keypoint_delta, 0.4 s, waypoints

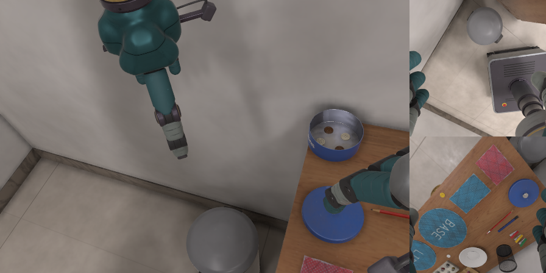R 185 424 105, 0 100 0, -40 0 91, 202, tips 0 -119 232, 37 116 235, 0 116 235, -37 116 235. L -150 504 460, 0 100 -1, 26 0 -96, 185, tips 0 109 232, 37 -105 235, 0 -105 235, -37 -105 235. Camera 714, -12 80 59, 99 15 0

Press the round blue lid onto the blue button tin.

R499500472501500501501499501 L578512461387500529611498474t500490500i500518500m500518500r500518500
